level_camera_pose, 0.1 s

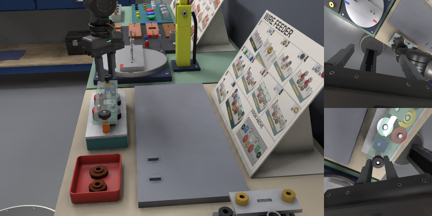R -167 399 962, 0 100 0, -70 0 -72, 28. L -175 57 1118, 0 100 0, 38 0 -93, 110. Camera 504, -1 47 88, 100 2 0
R458600490500600500430500428028 L456514529500600500538500407110

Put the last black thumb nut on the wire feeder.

R458600490500600500421500438025
